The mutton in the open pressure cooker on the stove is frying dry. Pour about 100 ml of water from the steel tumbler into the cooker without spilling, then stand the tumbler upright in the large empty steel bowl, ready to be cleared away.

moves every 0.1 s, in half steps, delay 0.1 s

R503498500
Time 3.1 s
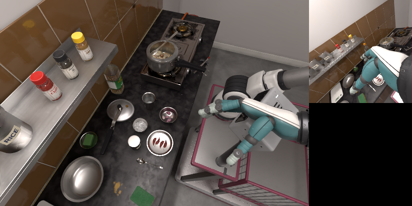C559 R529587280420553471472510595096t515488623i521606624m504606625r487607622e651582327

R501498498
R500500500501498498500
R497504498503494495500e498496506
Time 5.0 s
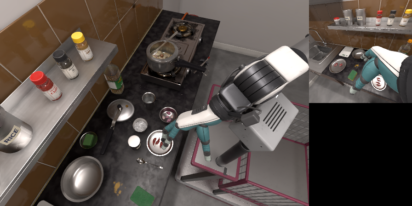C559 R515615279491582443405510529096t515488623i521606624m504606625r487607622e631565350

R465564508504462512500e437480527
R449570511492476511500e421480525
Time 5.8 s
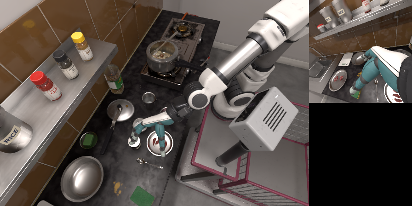C559 R486642292470558424414518547096t515488623i521606624m504606625r487607622e599558358

R460598633481586485500
R486600639491584484500
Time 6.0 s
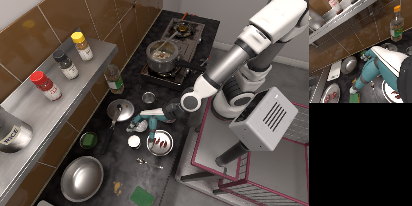C559 R479652305451554431433527569096t515488623i521606624m504606625r487607622e591558357

R507600644500584483500
R525590639509580484500e433510485
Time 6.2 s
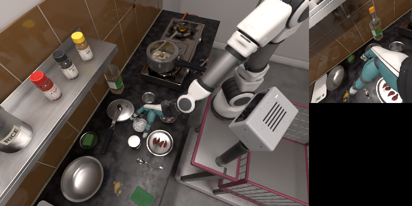C559 R478663321436556447457532585096t515488623i521606624m504606625r487607622e584559357

R536578630515576486500e432512479
R545560614519568487500e434514476
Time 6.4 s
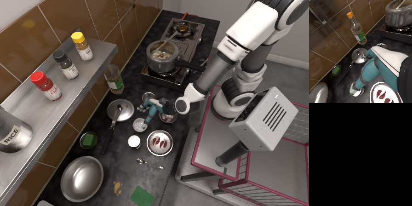C559 R481672336428561468485531594096t515488623i521606624m504606625r487607622e577560356

R546544598524560487500e438516476
R548532582525554488500e443518477
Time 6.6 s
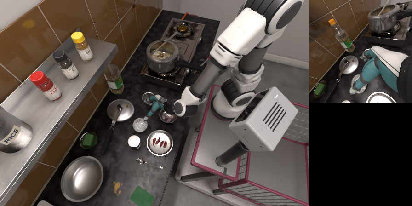C559 R486679349426566490508524597096t515488623i521606624m504606625r487607622e571561354

R544522563523546492500e450516477
R541514550520538492500e459516479
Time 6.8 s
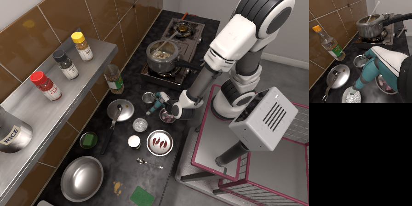C559 R491682358429570509526515595096t515488623i521606624m504606625r487607622e566563351

R534508538517530493500
R528502527513522495500
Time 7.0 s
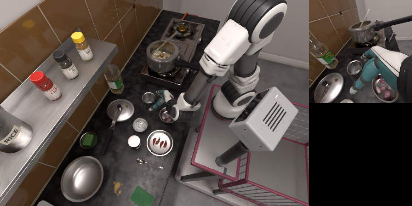C559 R495684363433571522538507592096t515488623i521606624m504606625r487607622e561564349

R522500518510516497500
R513498509507508497500
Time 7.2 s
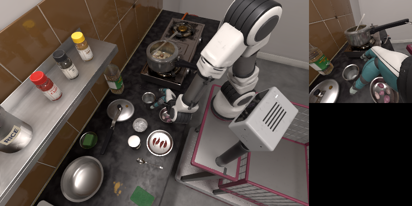C559 R498684366436571530544502590096t515488623i521606624m504606625r487607622e559565348

hold
hold
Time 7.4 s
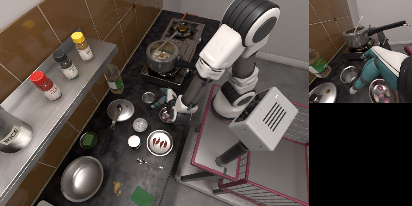C559 R499684367438571533546500589096t515488623i521606624m504606625r487607622e557566347

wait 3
R504496498
hold
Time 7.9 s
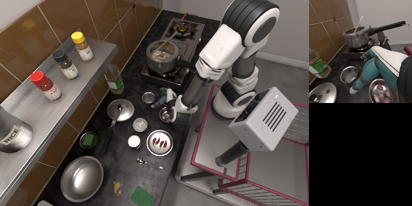C559 R499684367438571533546500589096t515488623i521606624m504606625r487607622e557566347

hold
hold
R485516507t500504501i500495501m500495500r500495500
